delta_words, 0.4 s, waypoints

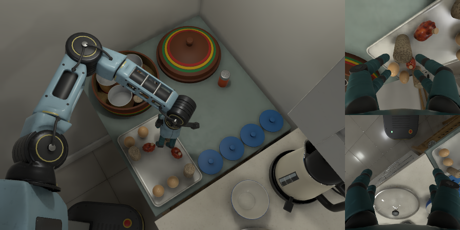R -40 799 -72, 0 100 0, 8 0 100, 112, tips 19 -66 131, 19 66 131, -19 66 131, -19 -66 131. L -32 960 320, -26 97 0, 0 0 -100, 48, tips 18 32 131, 19 -32 131, -19 -32 131, -19 32 131. Base. Camera 1898, 0 93 38, 100 0 0

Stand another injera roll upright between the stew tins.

R right 0 tipaway 0 L left 1 down 5 tipaway 0t500500500i500500500m500500500r500500500 B500500500
